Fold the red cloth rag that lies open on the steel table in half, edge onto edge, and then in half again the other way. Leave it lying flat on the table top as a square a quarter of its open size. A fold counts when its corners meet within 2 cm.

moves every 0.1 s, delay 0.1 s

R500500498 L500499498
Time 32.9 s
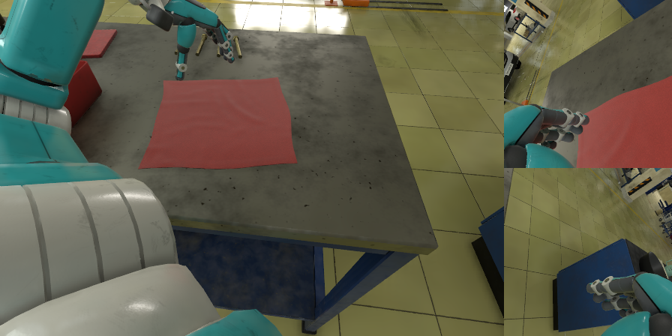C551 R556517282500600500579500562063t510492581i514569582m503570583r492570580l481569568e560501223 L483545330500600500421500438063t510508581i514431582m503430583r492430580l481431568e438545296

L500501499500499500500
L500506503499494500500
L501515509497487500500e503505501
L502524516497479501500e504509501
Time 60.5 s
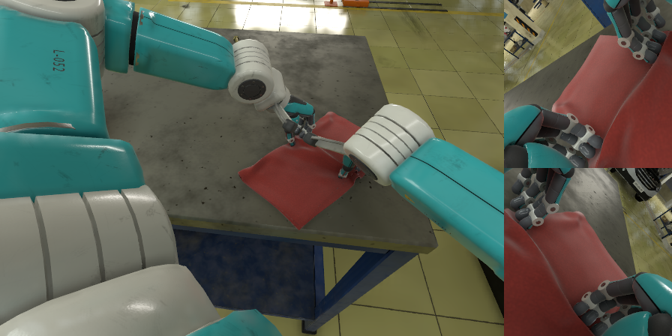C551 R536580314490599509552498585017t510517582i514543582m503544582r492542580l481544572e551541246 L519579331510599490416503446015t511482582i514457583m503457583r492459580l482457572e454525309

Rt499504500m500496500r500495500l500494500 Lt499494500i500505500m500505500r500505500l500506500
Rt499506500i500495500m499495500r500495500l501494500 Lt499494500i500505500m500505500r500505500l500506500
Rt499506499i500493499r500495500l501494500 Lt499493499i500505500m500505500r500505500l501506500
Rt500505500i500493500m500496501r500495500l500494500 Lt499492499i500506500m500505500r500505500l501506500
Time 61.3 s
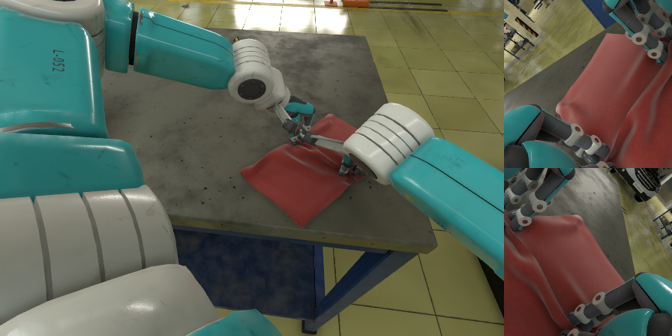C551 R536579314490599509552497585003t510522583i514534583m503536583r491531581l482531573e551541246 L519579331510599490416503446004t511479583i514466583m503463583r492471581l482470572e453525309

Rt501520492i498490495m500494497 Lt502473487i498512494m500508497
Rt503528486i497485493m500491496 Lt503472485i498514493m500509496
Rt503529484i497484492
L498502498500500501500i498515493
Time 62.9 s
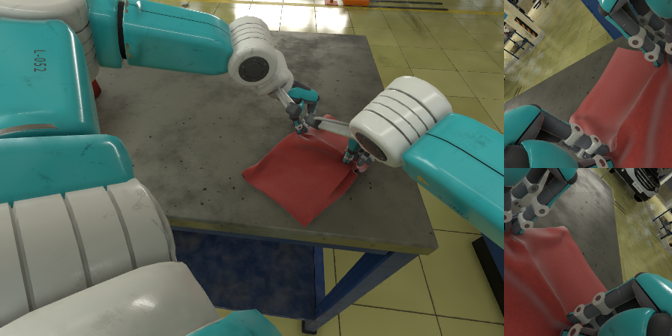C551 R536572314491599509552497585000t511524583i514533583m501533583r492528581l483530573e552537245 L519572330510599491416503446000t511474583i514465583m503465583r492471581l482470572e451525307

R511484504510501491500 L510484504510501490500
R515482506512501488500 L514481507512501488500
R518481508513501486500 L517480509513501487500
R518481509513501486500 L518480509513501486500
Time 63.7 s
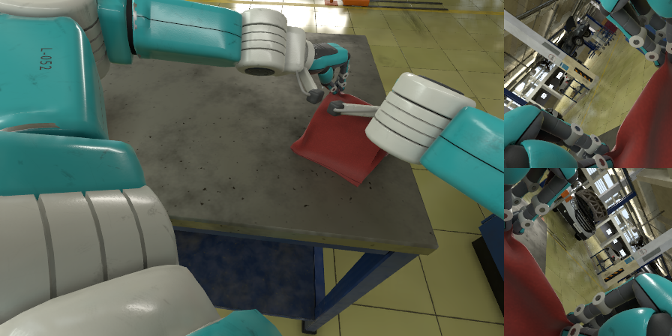C551 R549558322524588541546452575000t511525583i514534583m501533583r492528581l483530573e554532244 L533558339542588522423548457000t511474583i514465584m503465583r492471581l482470572e453525308

R513477506514501486500 L513476507514501486500i498517492
R509477503513501487500e497487501 L509476504513501486500e503505502
R496486493510500490500e497479500 L496485494510501489500
R484498483506500494500e497480499 L483497484506501494500
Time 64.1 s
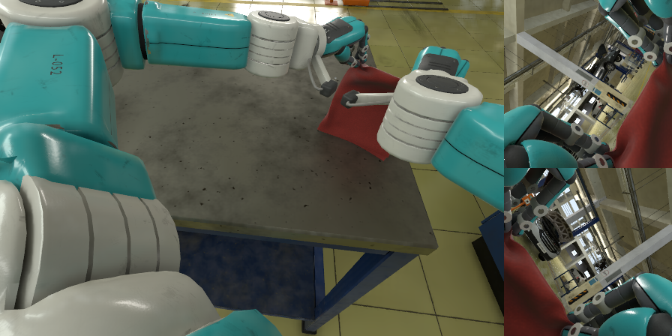C551 R554548325540573556535431564000t511525583i515534583m501533583r492528581l483530573e554529244 L538549342558573536434568469000t511473582i515464584m503464583r492471581l482470572e455528309

R477513476501501499500e498490499 L475511477502500499500
R476523475497501503500e499503501 L475521476498500503500
R478528477492500508500e503514500 L478526478493500508500e489510493
R481528480489500512500e505522498 L480528480489500512500e486514488
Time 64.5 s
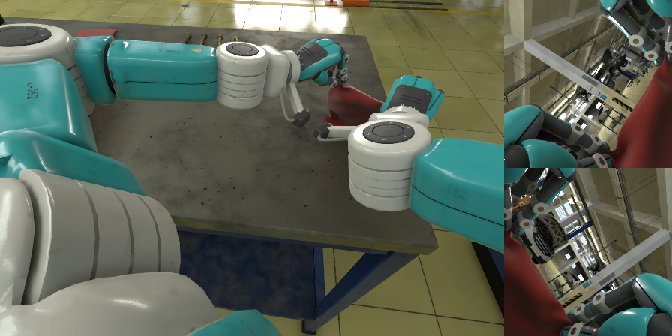C551 R545555317540572556535431563000t511525583i515534583m501533583r492528581l483530573e554524243 L529555333559572537434569470000t511473582i515464584m503464583r492471581l482470572e446535305

R482529482487500514500e506527498 L481529481487500514500e489516490
R482529483487500514500e504531498 L483529482486501514500e492514492
R483528483487500514500e502531497 L483528483487500515500e494508494
R483527483487500514500e500531496 L483527483488500514500e495506495
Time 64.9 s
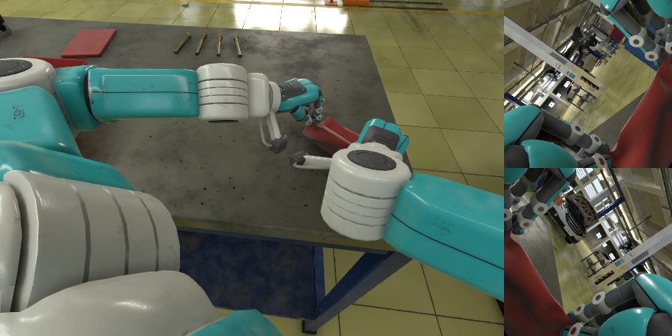C551 R537567309525588541547452574000t511525583i515534583m501533583r492528581l483530573e556534243 L521567326543588522423548459000t511473582i515464584m503464583r492471581l482470572e440540300

R484522484489500512500e498527497 L484522484489500512500e496505495
R486517485491500510500e498518498 L485517485490500510500e496505495
R488511487493500508500e498509499 L488510487493500508500e496505495
R490505490495500506500t503528485i497483491l499501500e499504500 L490505490495500506500t502475486i498517492e497504495
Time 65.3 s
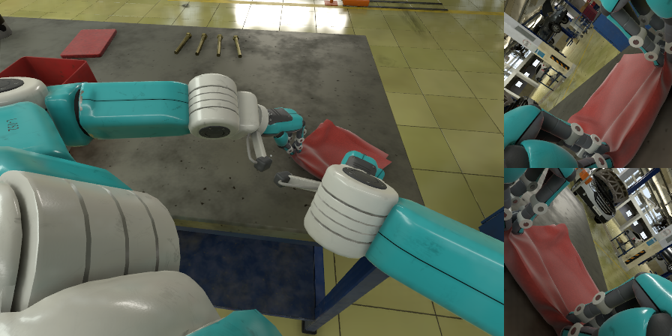C551 R531576303510596527553472580000t511525583i515534583m501533583r492528581l483530573e556544241 L515576320528596508417528453000t511473582i515464584m503464583r492471581l482470572e438543297

R494501493t501519491i498490496m502498498r499505501l498505501 L494502493t501483492i498510496m500502498r499495501l498495501
R497500496t500501498i499505500m501509500r499515501l496513501 L497501496499500501500t499501498i500496499m499493499r499487501l498486501
Rt500488499i500514500m501513500r499521501l498518500 L499499498t499514500i501488500m499490500r499480501l499483500
R499498498t500485499i502516500m501515500r500514499l501515499 L499497498t499518500i501485499m499487500r501484499l501486499
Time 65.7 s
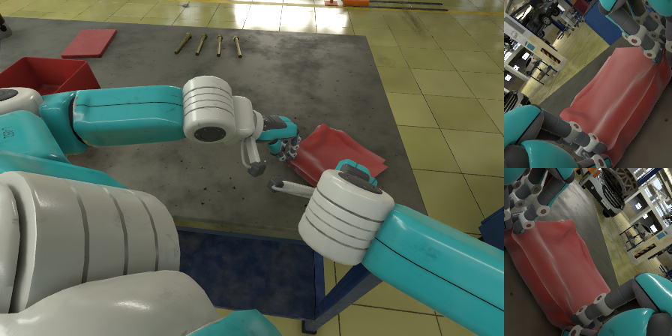C551 R528577301506597524554477581002t510525582i512536584m502538583r491538582l480539574e556546241 L513577318524597504415523452001t510473581i513462583m503461582r491463581l480461574e437545295

R499495497i502514499r501506499 L498494498i500489499
R499491497499500501500t500494500i501506499m500505500r501504499l502504499 L498491497500500501500t500506500i500496499m500495500r501496499l501495499
R500487499497500504500t500499500i500501499 L500487499497500504500
R501486500494499507500e501489502 L501486500494500507500
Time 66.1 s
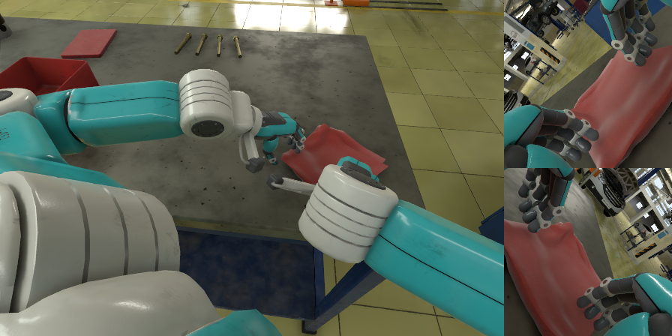C551 R528575301505597523554478581030t510511582i514551583m503550583r491549581l482551572e556545241 L512575317523597504415522452029t510489582i514450582m502450582r492450580l482449572e436545295

R497493495491499509500e501488502 L497493495491500509500
R491502490491500509500e500494501 L491502490491500510500
R491512491493500508500 L492512491492500508500
R496518495495500506500 L496518495495500506500e504500504
